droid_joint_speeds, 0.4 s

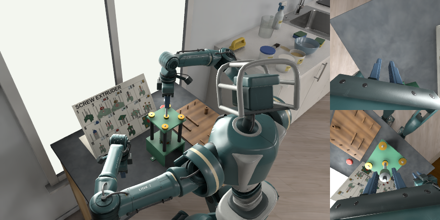R joints 116 1 -80 80 113 -104 -146, 379 69 333, 1 -1 -100, -77 64 -1, 38. L joints 115 79 -123 124 -92 80 101, 352 340 85, 1 0 -100, 84 -54 1, 22. Torso joints 356. Base. Camera -268 654 1090, 55 -49 -68, -65 -76 2

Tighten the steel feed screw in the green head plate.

[0.00, 0.00, 0.00, 0.00, 0.00, 0.00, 0.00, 1.00, 0.00, 0.00, 0.00, 0.00, 0.00, 0.00, 0.00, 0.80, 0.000, 0.000, 0.000, 0.000]
